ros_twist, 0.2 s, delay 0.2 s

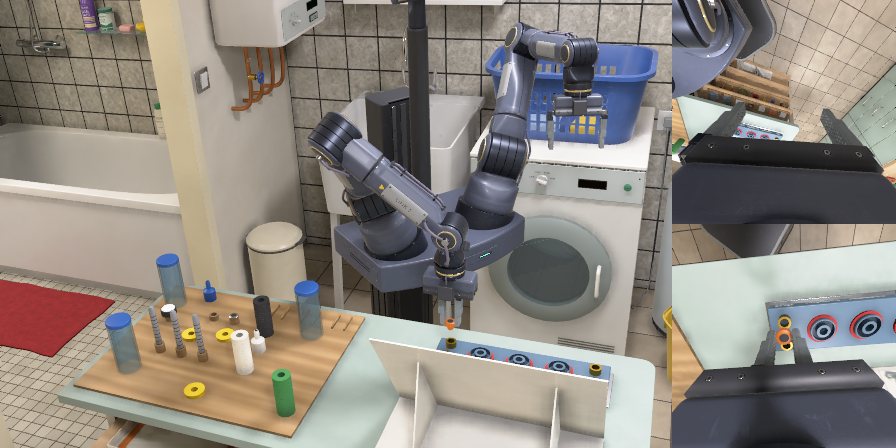R 402 -206 104, 0 0 -100, 76 65 0, 22. L 248 280 353, 17 -11 -98, 56 83 0, 110. Base. Camera 1595 -1024 1125, -80 37 -47, 46 89 -8

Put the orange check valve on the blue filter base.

right_twist: {linear: {x: 0.001, y: 0.002, z: -0.012}, angular: {x: 0.00, y: 0.00, z: 0.00}}
right_gripper: {position: 0.014}
left_twist: {linear: {x: -0.002, y: 0.000, z: 0.000}, angular: {x: 0.00, y: 0.00, z: 0.00}}
left_gripper: {position: 0.110}
cmd_vel: {linear: {x: 0.000, y: 0.000}, angular: {z: 0.00}}
